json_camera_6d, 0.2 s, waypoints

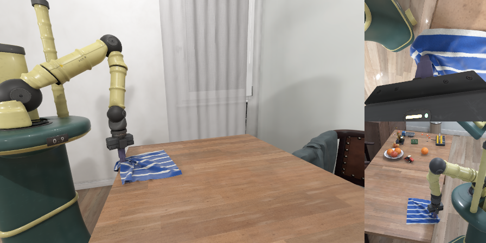R -281 186 768, 5 98 20, 79 -16 60, 0. Camera 339, -5 -98 -21
{"arm": {"position": [-0.281, 0.186, 0.768], "rotation": [-0.616, -0.127, 0.777, 0.786, -0.162, 0.597], "gripper": 0.000}}

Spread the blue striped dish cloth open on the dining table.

{"arm": {"position": [-0.279, 0.186, 0.769], "rotation": [-0.677, -0.117, 0.727, 0.734, -0.171, 0.657], "gripper": 0.000}}
